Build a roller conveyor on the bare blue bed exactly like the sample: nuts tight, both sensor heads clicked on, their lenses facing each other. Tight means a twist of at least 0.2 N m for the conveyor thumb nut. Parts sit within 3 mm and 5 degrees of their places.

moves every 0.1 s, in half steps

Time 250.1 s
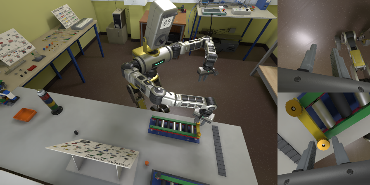C548 R594702359500600501419500558033e523642371 L623688447500600500402500482030e639640517

R500500500498384499500
R500502500498384499500
R500502500500384500500
R500500500500384500500
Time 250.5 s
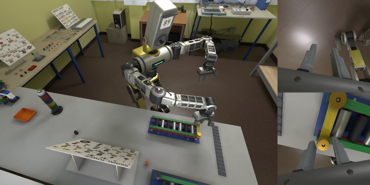C548 R594702359500600501407501463033e523642371 L623688447500600500402500482030e639640517

R500500500500382500500
R500500500500382500500
R502500501500384500500
R500500500498384499500
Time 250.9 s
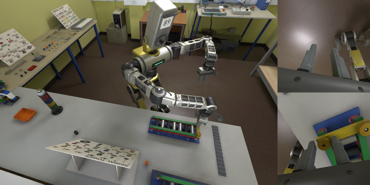C548 R594702359500600501471501404033e523643371 L623688447500600500402500482030e639640517

R500500500498384499500
R500498500500384500500
R500498500500382500500
R500500500500382500500
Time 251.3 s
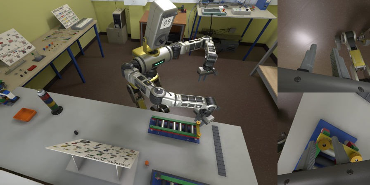C548 R594702359500600500557500418033e523643371 L623688447500600500402500482030e639640517

R501502498500384500500
R500500500500384500500
R500500500500384500500
R500500500500384500500
